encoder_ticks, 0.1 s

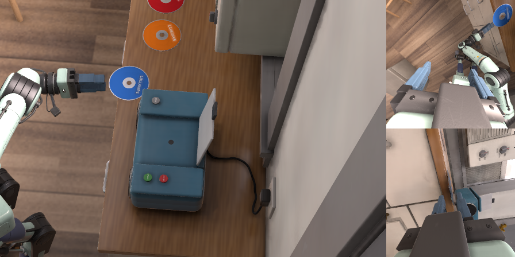R joints -31 95 3 65 -120 102 59, 460 29 721, 78 -63 0, 0 0 100, 30. L joints -11 -3 -2 86 -21 91 5, 300 267 1112, 0 0 -100, 0 -100 0, 94. Torso joints 280. Camera -53 -866 2348, 34 33 -88, 75 -66 4
1698,3125,2081,2788,685,3211,2717,30,1926,2013,2021,3028,1809,3083,2110,94,280

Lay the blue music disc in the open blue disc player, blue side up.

1713,3119,2068,2780,675,3190,2712,30,1926,2013,2021,3028,1809,3083,2110,94,280
